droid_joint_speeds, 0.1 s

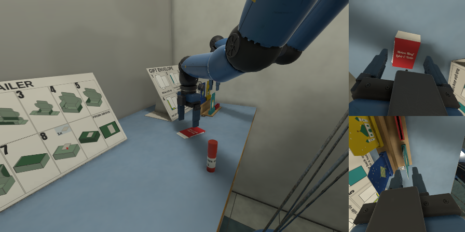R joints 11 24 80 0 -105 66, 568 -314 154, 0 0 -100, -97 -22 0, 26. L joints -29 25 62 0 -87 107, 520 -28 61, 0 0 -100, 98 -20 0, 85. Torso joints 746. Base. Camera 126 468 321, 65 -68 -35, -73 -69 -2

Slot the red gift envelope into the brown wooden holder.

[0.00, 0.01, -0.01, 0.00, 0.01, 0.00, 0.72, -0.15, 0.17, -0.56, 0.00, 0.39, 0.15, 0.10, 0.000, 0.000, 0.000, 0.00]
